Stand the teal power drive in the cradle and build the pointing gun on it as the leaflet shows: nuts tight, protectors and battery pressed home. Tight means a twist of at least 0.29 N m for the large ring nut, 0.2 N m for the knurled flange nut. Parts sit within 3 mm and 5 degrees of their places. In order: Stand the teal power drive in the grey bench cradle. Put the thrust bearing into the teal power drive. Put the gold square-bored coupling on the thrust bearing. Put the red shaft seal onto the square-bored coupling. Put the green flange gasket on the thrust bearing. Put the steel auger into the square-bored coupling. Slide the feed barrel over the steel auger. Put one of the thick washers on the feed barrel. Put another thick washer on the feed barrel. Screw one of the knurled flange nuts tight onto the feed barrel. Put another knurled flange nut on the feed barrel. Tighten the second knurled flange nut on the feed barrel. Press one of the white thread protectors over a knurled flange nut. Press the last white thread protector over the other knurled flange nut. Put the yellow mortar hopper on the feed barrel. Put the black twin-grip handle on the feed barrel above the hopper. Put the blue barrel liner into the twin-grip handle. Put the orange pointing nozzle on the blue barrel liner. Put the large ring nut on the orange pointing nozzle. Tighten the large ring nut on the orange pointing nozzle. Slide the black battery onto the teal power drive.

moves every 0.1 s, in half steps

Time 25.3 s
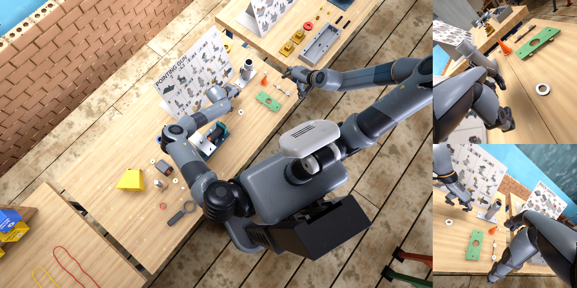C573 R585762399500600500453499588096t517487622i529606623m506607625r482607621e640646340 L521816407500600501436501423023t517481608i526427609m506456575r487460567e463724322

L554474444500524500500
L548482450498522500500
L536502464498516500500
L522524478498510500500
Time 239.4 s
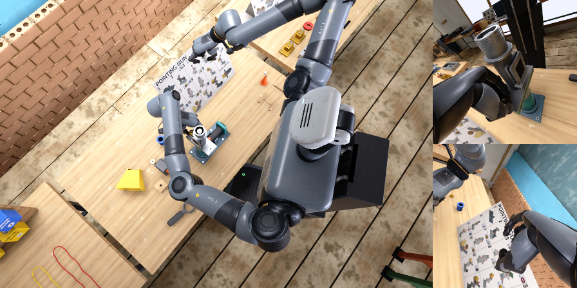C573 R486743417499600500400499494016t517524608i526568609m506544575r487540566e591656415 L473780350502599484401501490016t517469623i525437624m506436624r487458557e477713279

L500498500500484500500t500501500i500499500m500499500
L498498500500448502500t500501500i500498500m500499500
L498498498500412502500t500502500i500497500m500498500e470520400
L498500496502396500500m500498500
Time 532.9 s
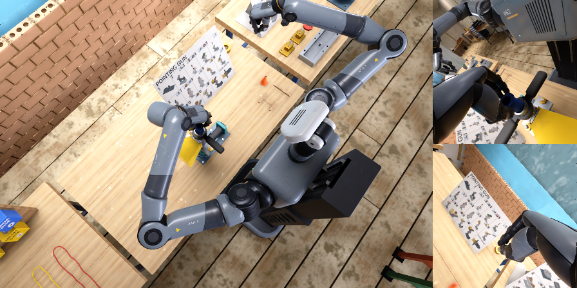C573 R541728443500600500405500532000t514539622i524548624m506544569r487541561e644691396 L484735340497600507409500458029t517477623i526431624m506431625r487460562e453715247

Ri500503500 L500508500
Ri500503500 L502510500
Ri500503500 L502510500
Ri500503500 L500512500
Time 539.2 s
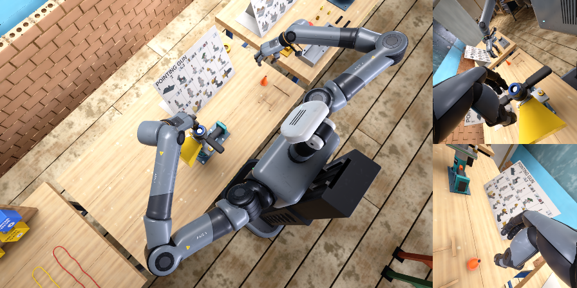C573 R561781439500600500400500491043t517517623i526576625m506577624r487540567e646692394 L472734332497600502436500423053t516488624i527419625m506419625r487460566e463706228

R526584494500484500500 L452510466500464500500
R518572496500490500500t500498500i500501500 L452510466500466500500
R510556498500494500500 L452508466500466500500
R504540500 L452508468500464498500
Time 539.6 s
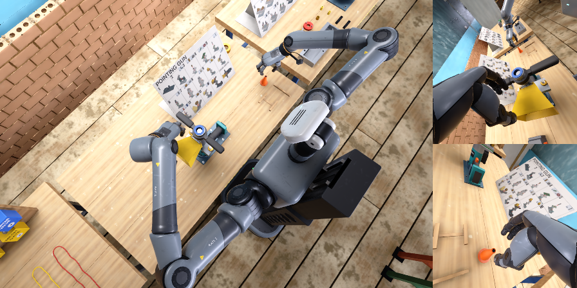C573 R565797438500600499402500482044t517517623i526577625m506577625r487540567e642695400 L461736325497600501459500409053t516488624i527419625m506419625r487460566e475695218

R500524500 L452508468498464498500
R500510500 L452508468498464500500
L452508466500464500500
L452510466500464500500
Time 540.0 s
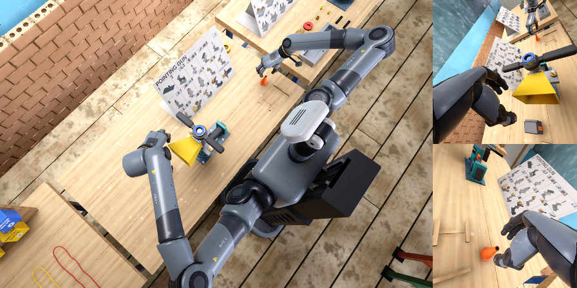C573 R565800438500600500402500482044t517517623i526577625m506577625r487540567e641696402 L451738318499600500486500401053t516488624i527419625m506419625r487460566e486685215

L452510466500464500500
L452508468500464500500
L452508468500464500500
L454508468500464498500
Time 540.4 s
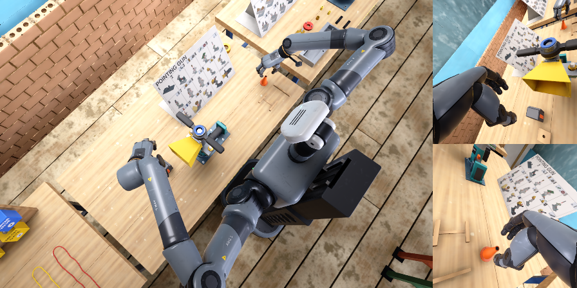C573 R565800438500600500402500482044t517517623i526577625m506577625r487540567e641695402 L440740310499600500514500401053t516488624i527419625m506419625r487460566e493679215

L452508468500464498500
L452510468500466500500
L456508470500468500500
L464506474500472500500
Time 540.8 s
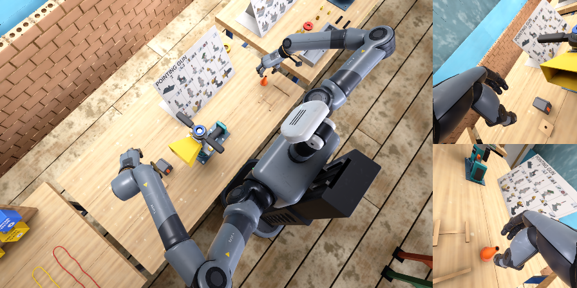C573 R565800438500600500402500482044t517517623i526577625m506577625r487540567e641695402 L430742303501600500539500408053t516488624i527419625m506419625r487460566e497675216

L470504478500478502500
L480504486500484500500
L488502490500490500500
hold
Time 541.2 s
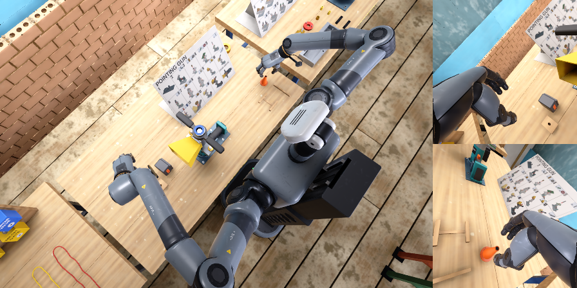C573 R565800438500600500402500482044t517517623i526577625m506577625r487540567e641695402 L425743300501600501551500414053t516488624i527419625m506419625r487460566e498673218

hold
hold
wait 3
L500500502
hold
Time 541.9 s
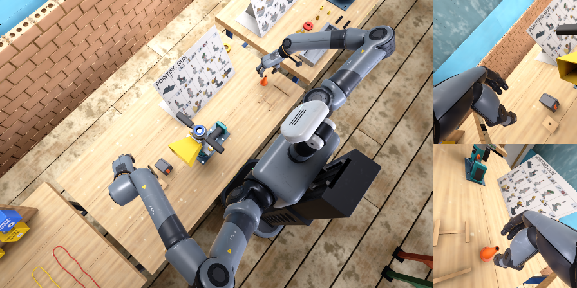C573 R565800438500600500402500482044t517517623i526577625m506577625r487540567e641695402 L425743300501600501551500414053t516488624i527419625m506419625r487460566e498673218

hold
R500514500
R498530500
R498538500
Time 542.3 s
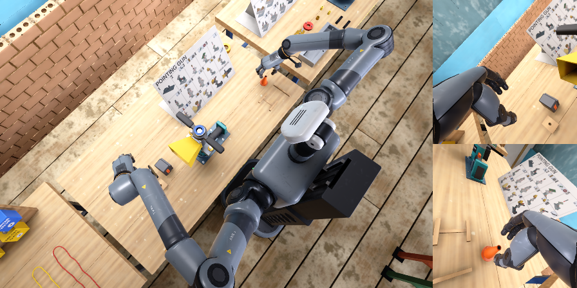C573 R565803438500600500402500482044t517517623i526577625m506577625r487540567e639696404 L425743300501600501551500414053t516488624i527419625m506419625r487460566e498673218

R500542502502500500500
R500544500
R500542500
R500540498
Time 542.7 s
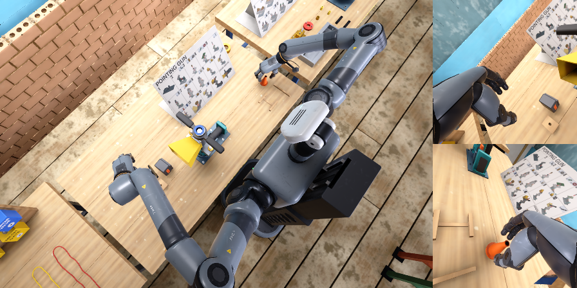C573 R565812438500600500402500482044t517517623i526577625m506577625r487540567e635699409 L425743300501600501551500414053t516488624i527419625m506419625r487460566e498673218

R500540500
R502536500
R500528500
R500514500
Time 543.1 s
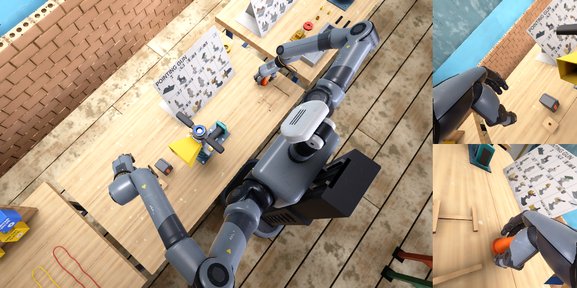C573 R565820438500600500402500482044t517517623i526577625m506577625r487540567e631702413 L425743300501600501551500414053t516488624i527419625m506419625r487460566e498673218

hold
hold
Rt500503500i500497500m500496499
Rt500505500i500495500m500494499
Ri500495500
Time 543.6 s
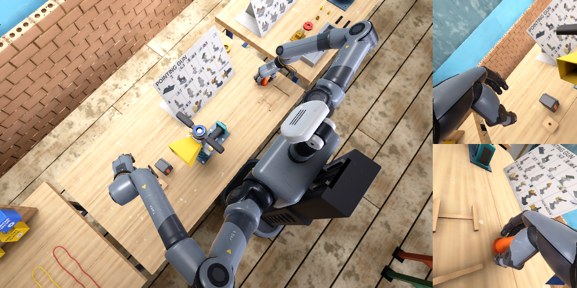C573 R565821438500600501402500482039t517519623i526574625m506574624r487540567e631702413 L425743300501600501551500414053t516488624i527419625m506419625r487460566e498673218

Rt500504500i500495500m500495500
Rt500504500i500495500m500496500
Ri500495500m500496500
Rt500504500i500495500m500496500
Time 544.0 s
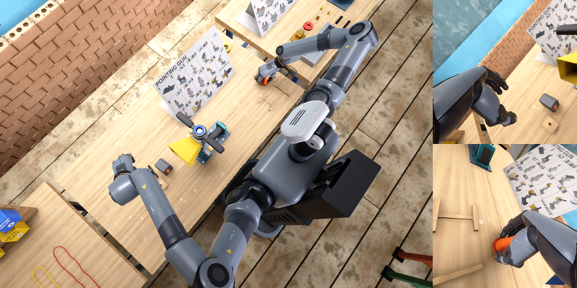C573 R565821438500600501402500482028t517524623i525568625m506568624r487540567e631702413 L425743300501600501551500414053t516488624i527419625m506419625r487460566e498673218

Rt500504500i500495500m500496500
Rt500501500i499495500m500496500
Rt500503499i500498499m500499499r500500499
Rt501509498i500496499m500497499r500500497
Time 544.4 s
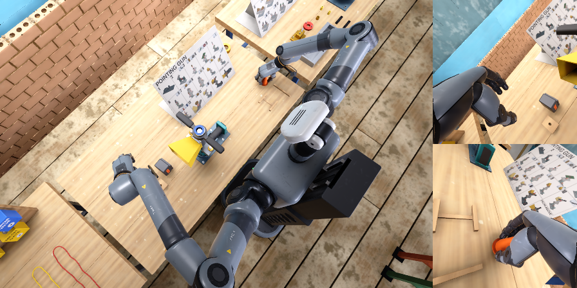C573 R565821438500600501402500482025t517524624i525565625m506566624r487540567e631702413 L425743300501600501551500414053t516488624i527419625m506419625r487460566e498673218

Rt501516496i500494498m500496498
Rt501516496i499492498m500494498r500500497
Rt501516496i499491497m500493497r500500497
Rr500500497
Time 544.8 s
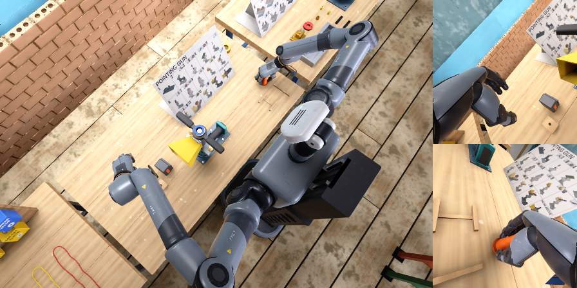C573 R565821438500600501402500482023t516526623i525565625m506566624r487540562e631702413 L425743300501600501551500414053t516488624i527419625m506419625r487460566e498673218

Rr500500497
Rm500493498r500500497
R500498500
R500484500t502515496r500501497
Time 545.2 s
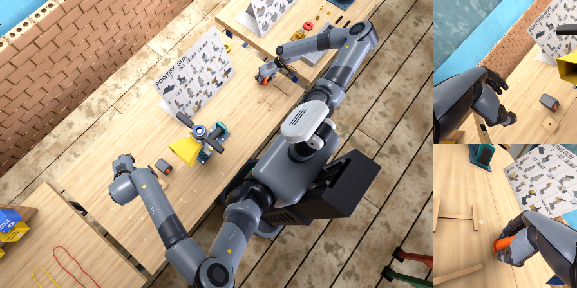C573 R565820438500600500402500482023t516526623i525565624m506565624r487540559e631702413 L425743300501600501551500414053t516488624i527419625m506419625r487460566e498673218

R498466498
R492446490500496500500
R482434478498492500500r500501499 L502500498
R464434458498484500500
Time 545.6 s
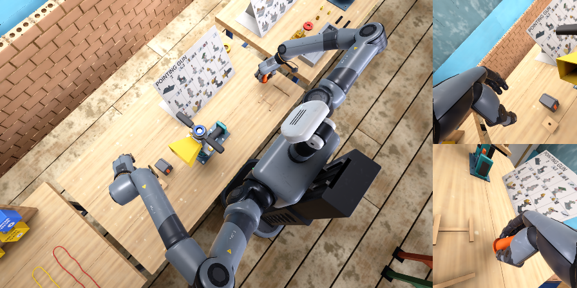C573 R562808435500600500403500478023t516526623i525565624m506565624r487542557e636698408 L426743300501600501551500414053t516488624i527419625m506419625r487460566e498673218

R450442440500476500500
R442446434500474500500
R440444432498474500500
R440444430498472500500
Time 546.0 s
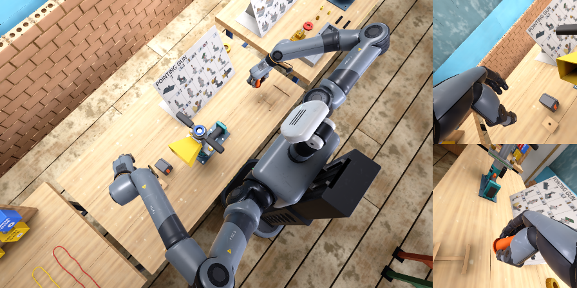C573 R549796420500600500409500459022t516526623i525565624m506565624r487542557e638696406 L425743300501600501551500414053t516488624i527419625m506419625r487460566e498673218

R440446428498472502500 L500500500
R440446430498472502500
R438444430498472500500
R438446430498474500500
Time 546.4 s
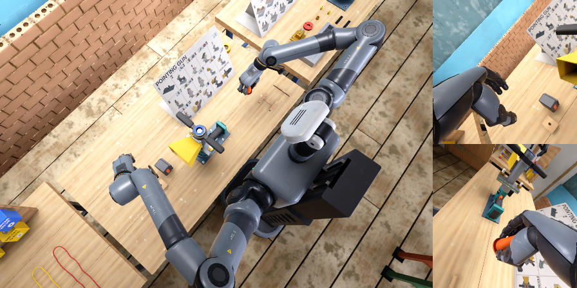C573 R536783404500600499420500440022t516526623i525565624m506565624r487542557e634696409 L425743300501600501551500414053t516488624i527419625m506419625r487460566e498673218

R440446430498474500500
R442446430498472500500e450494532
R440444432500472502500
R440444432500474502500
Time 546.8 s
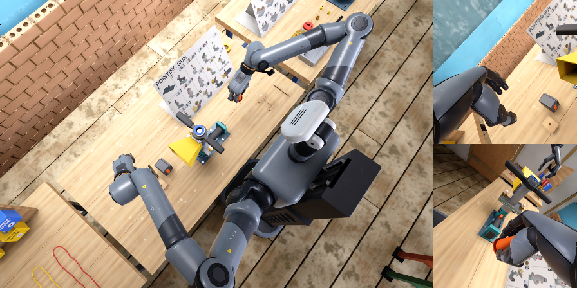C573 R523771389500600499434500425022t516526623i525565624m506565624r487542557e623696416 L425743300501600501551500414053t516488624i527419625m506419625r487460566e498673218

R440446430498474500500
R438444430498472500500
R440444430498472500500e410482520
R440446430498474500500t503515496r500501500e408480512
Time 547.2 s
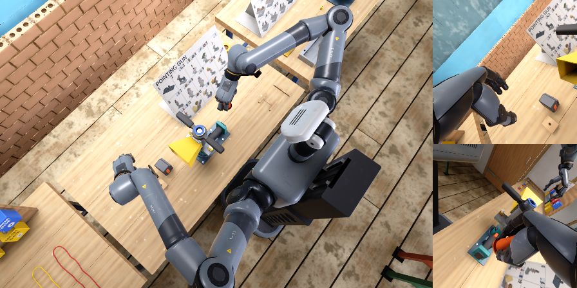C573 R510759373501600499451499413022t516526623i525565624m506565624r486542557e604693421 L425743300501600501551500414053t516488624i527419625m506419625r487460566e498673218

R440446430498474500500e404484506
R440446430498472500500e402486500
R440444430498472502500e402486492
R440444430498474500500e402488484
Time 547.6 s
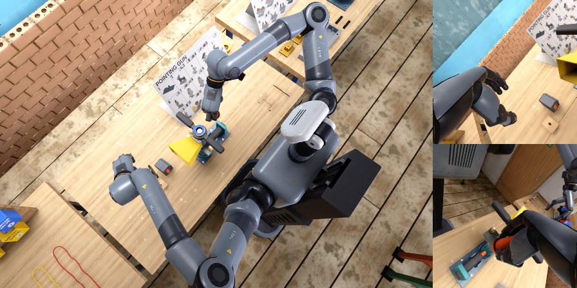C573 R497747357502600498470499405022t518526623i525565624m506565624r486543557e582689421 L425743300501600501551500414053t516488624i527419625m506419625r487460566e498673218

R442446432498474500500e402490476
R446452438498476500500e412492472
R454460446500480500500
R464478458500484502500
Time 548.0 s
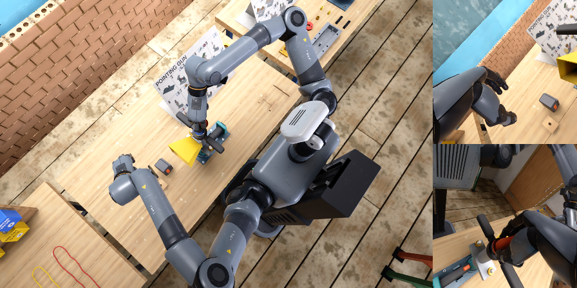C573 R486737344503600498487499401022t518526623i525565624m506565624r486543557e563688414 L425743300501600501551500414053t516488624i527419625m506419625r487460566e498673218

R474500470498488502500
R488516484498494500500
R496522496500498500500
R500516500
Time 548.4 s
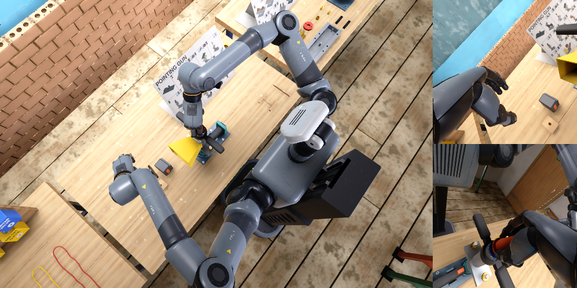C573 R483741341503600498492498400022t518526623i525565624m506565624r486543557e556690412 L425743300501600501551500414053t516488624i527419625m506419625r487460566e498673218

hold
hold
hold
R500500500500500502500
R502504502500500504500
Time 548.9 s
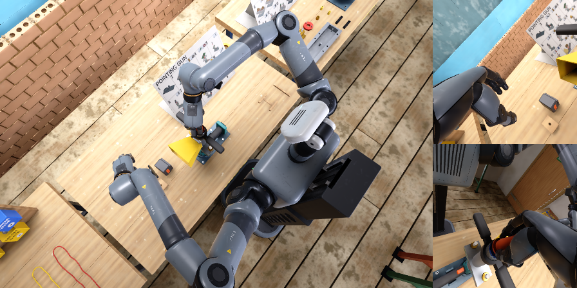C573 R483741341502600498492498400022t518526623i525565624m506565624r486543557e556690412 L425743300501600501551500414053t516488624i527419625m506419625r487460566e498673218

R502506502
R502508500500500502500
R500510498t501515496e502496500
R500510500
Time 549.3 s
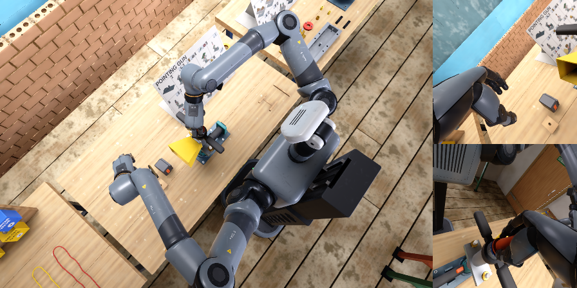C573 R483743341500600498491498400022t518526623i525565624m506565624r486543557e557690413 L425743300501600501551500414053t516488624i527419625m506419625r487460566e498673218

R500510500
R500510500
R500508500
R500500500
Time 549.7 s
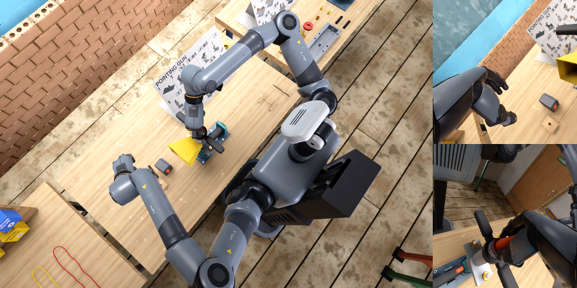C573 R483744341500600498491498400022t517526623i525565624m506565624r486543557e557690413 L426743300501600501551500414053t516488624i527419625m506419625r487460566e498673218

hold
R500500500
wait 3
Rt500508498i500496499m500496498
Rt500501500i500499500m500499500
Rt500499500i500501500m500501500
Rt500499500i500502500m500502500
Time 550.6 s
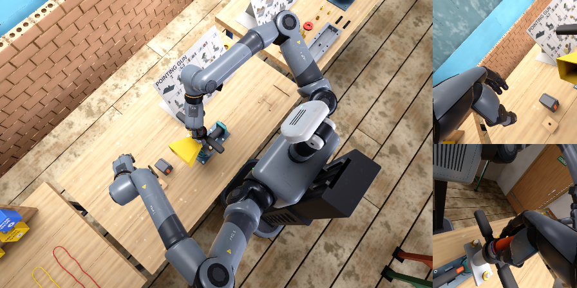C573 R483744341501600498492498400026t517524623i525566625m506567624r486543557e557690413 L425743300501600501551500414053t516488624i527419625m506419625r487460566e498673218

Rt500498500i500502500m500502500
Rt500498500i500503500m500503500
Rt500494500i501507500m500507500r500499503
Rt500495500i501507500m500508500r500499505
Rm500505500r500499505
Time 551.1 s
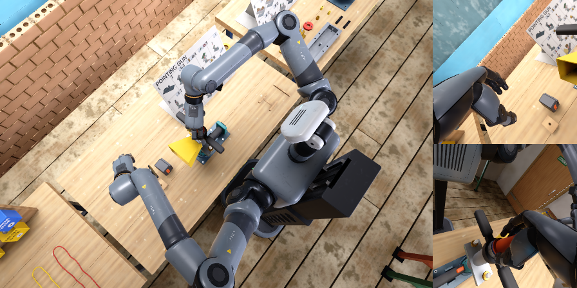C573 R483744341501600498492498400039t517519623i526574625m506574624r487542560e557690413 L425743300501600501551500414053t516488624i527419625m506419625r487460566e498673218

Rr500499505
R500492500r500499504
R500478500r500499504
R500458500
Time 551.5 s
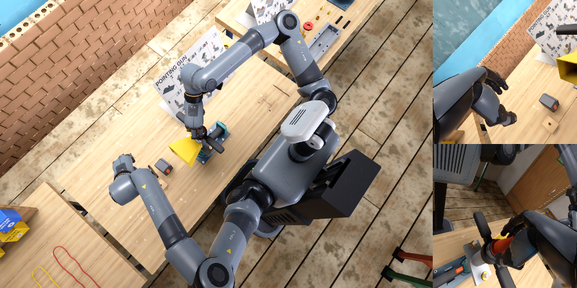C573 R483741341501600498492498400040t517518623i526575625m506575624r487541566e557690413 L425743300501600501551500414053t516488624i527419625m506419625r487460566e498673218

R500434500
R502422502e508470490
R502428508500502500500e512470492
R504448522500508500500t500495500i501506500m500505500
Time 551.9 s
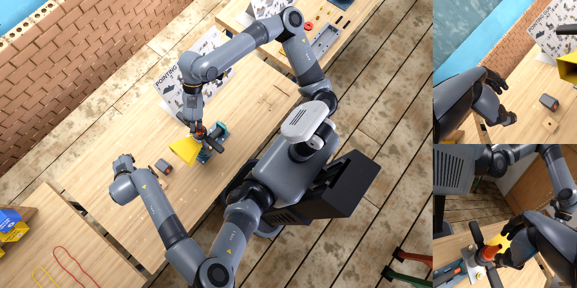C573 R484725342500600498490498400041t517518623i526575625m506575624r487541566e559685411 L425743300501600501551500414053t516488624i527419625m506419625r487460566e498673218

R510474546500516500500t500489500i501511500m500511500
R516496570500522500500t500486500i501514500m500514500
R518508592500528500500e570504528
R520514600500534500500e578502524
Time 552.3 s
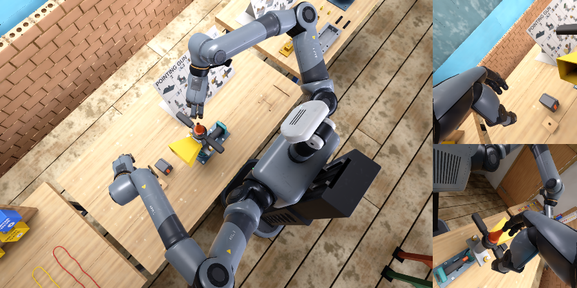C573 R487725359499600498472498404068t517505623i527589625m506589624r487541566e570684416 L425743300501600501551500414053t516488624i527419625m506419625r487460566e498673218

R522514600500534500500e578506520
R522514600502532498500e572510516
R520514602502534498500e568510512
R520516602502534500500e564508506
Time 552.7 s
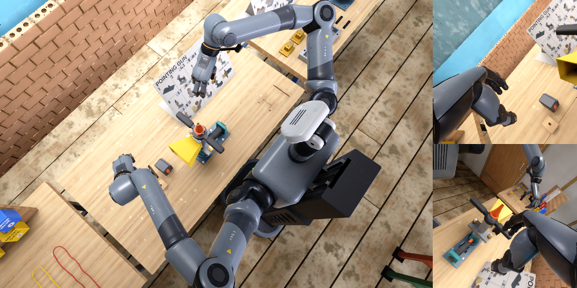C573 R491728381499600498448498415070t517503623i527590625m506590624r487541566e586686420 L425743300501600501551500414053t516488624i527419625m506419625r487460566e498673218

R522516600500534500500e560508502
R522514600500532500500
R522514600502532498500
R520514600502534498500
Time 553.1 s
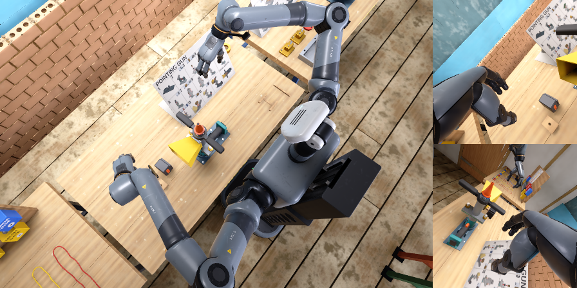C573 R496731403499600499428499430070t517503623i527590625m506590624r487541566e599689420 L425743300501600501551500414053t516488624i527419625m506419625r487460566e498673218

R520514600502534500500
R520514602502534500500
R522514600502534500500e526502496
R520514600500534500500e520500496
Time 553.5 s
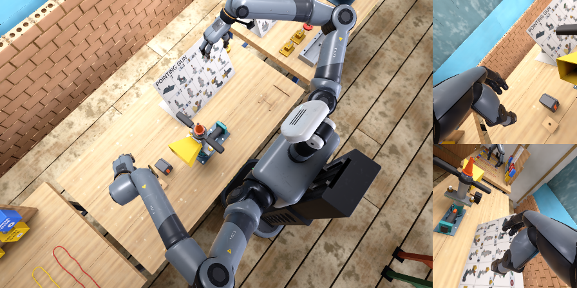C573 R500734426499600499412499452070t517503623i527590625m506590624r487541566e606691420 L425743300501600501551500414053t516488624i527419625m506419625r487460566e498673218

R520514602500534500500
R522516600502532498500
R522514600502532500500
R520514602502534500500
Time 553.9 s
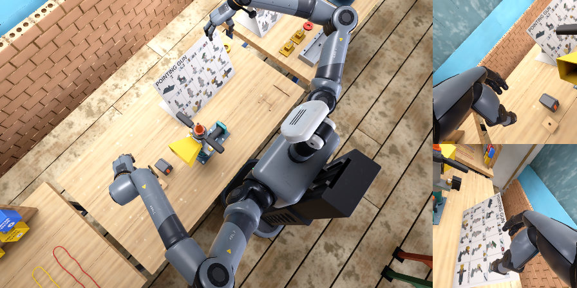C573 R504737448499600499403499475070t517503623i527590625m506590624r487541566e608692420 L425743300501600501551500414053t516488624i527419625m506419625r487460566e498673218

R520516602502534500500
R520516600502534500500e490502504
R520516600502534498500
R520520598502534500500
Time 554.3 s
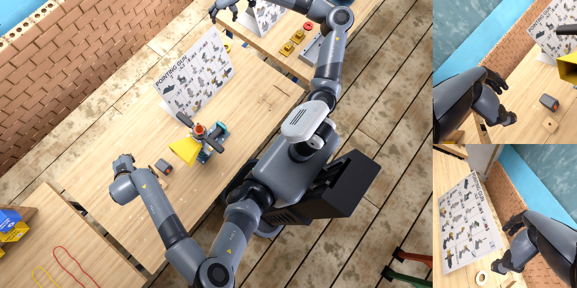C573 R508741471500600500400500501070t517503623i527590625m506590624r487541566e606694421 L425743300501600501551500414053t516488624i527419625m506419625r487460566e498673218

R518532594500534500500
R518548586500534500500
R514568570502534500500
R510584552502530500500e486518506
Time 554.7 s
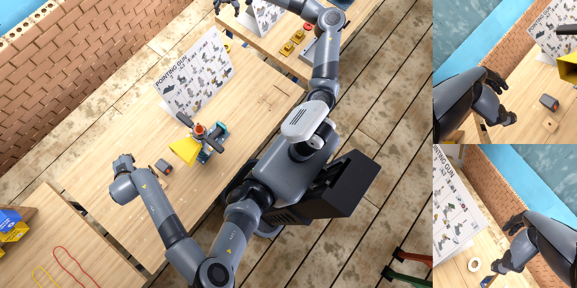C573 R512753488500600500404500526070t517503623i527590625m506590624r487541566e601698423 L425743300501600501551500414053t516488624i527419625m506419625r487460566e498673218

R506594532502526500500
R502600514502522500500
R498606502502518500500
R498608498502518500500
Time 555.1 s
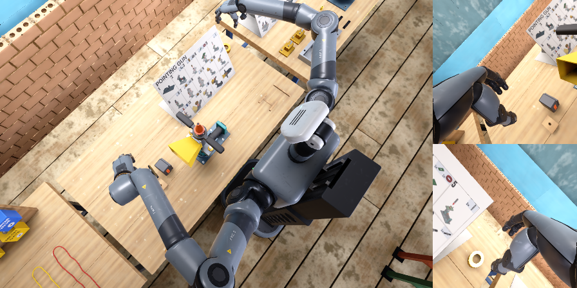C573 R513775492501600501409500542070t517503623i527590625m506590624r487541566e599703425 L425743300501600501551500414053t516488624i527419625m506419625r487460566e498673218

R498606498500518500500e484522504
R498604496500516500500e476524506
R498604498502516502500e472528506
R498598498502514502500
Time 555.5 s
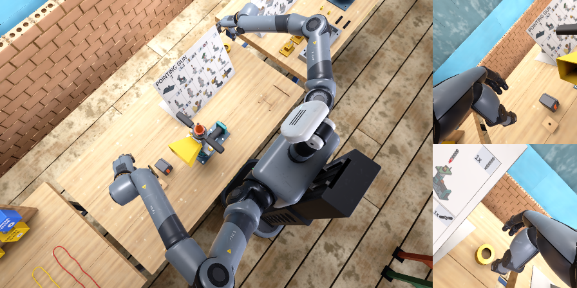C573 R513798492501600501415500553070t517503623i527590625m506590624r487541566e594709426 L425743300501600501551500414053t516488624i527419625m506419625r487460566e498673218

R498582498500510500500
R500564498500508500500
R500544498
R500524500
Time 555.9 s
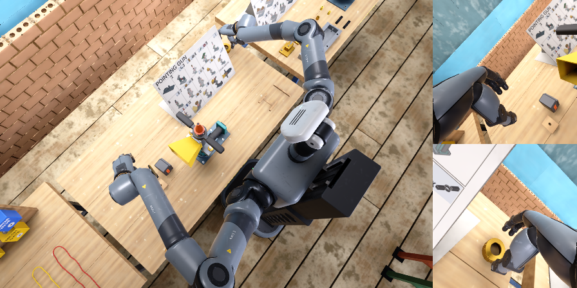C573 R513810492501600501418500557070t517503623i527590625m506590624r487541566e589715426 L425743300501600501551500414053t516488624i527419625m506419625r487460566e498673218

R500510500
hold
hold
R500510500
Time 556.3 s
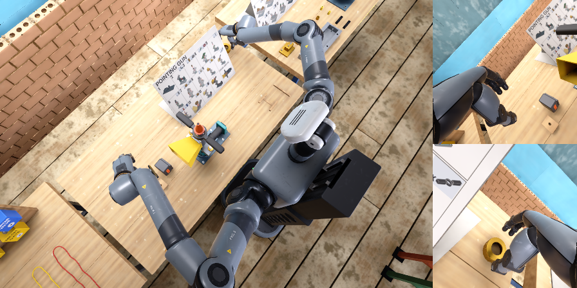C573 R513811492501600501418500557070t517503623i527590625m506590624r487541566e589716426 L425743300501600501551500414053t516488624i527419625m506419625r487460566e498673218

R500522500
R500532500
R500536500
R500532500
